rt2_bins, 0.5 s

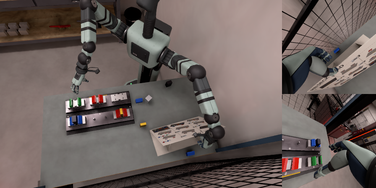R 538 -159 1179, 0 0 -100, 100 0 0, 81, tips 13 -10 103, 18 89 104, 3 90 105, -11 90 102. L 403 601 1175, -32 -39 -86, -48 -72 50, 33, tips 12 -17 104, 18 -63 105, 3 -63 105, -11 -63 102. Base. Camera 766 346 2129, -38 -17 -91, -55 83 8

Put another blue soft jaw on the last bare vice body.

0 128 128 128 128 128 128 0 128 128 128 128 128 128 128 128 128 128 128 128 127 127 123 128 128 128 167 128 125 128 128 131 128 128 131 128 128 131 128 128 128 128
